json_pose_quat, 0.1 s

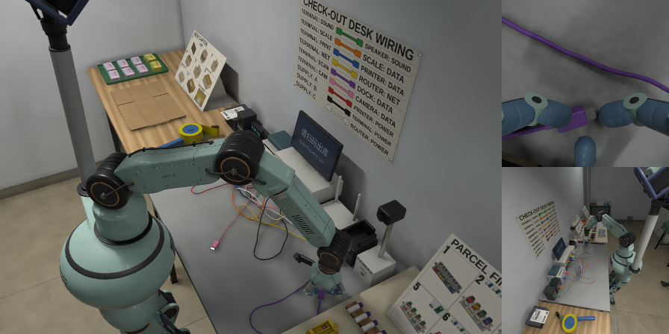R 460 -358 21, 8 17 -98, 99 7 9, 25, tips 0 -21 132, 18 10 133, -18 10 132. Base. Camera -78 -919 1112, 36 68 -63, 88 -47 0
{"arm": {"position": [0.460, -0.358, 0.021], "rotation": [0.030, -0.678, -0.729, -0.089], "gripper": 0.025, "thumb": [0.000, -0.021, 0.132], "index": [0.018, 0.010, 0.133], "middle": [-0.018, 0.010, 0.132]}, "base": [0.000, 0.000, 0.000]}

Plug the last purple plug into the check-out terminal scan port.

{"arm": {"position": [0.460, -0.358, 0.007], "rotation": [0.028, -0.678, -0.729, -0.090], "gripper": 0.026, "index": [0.018, 0.011, 0.133]}}
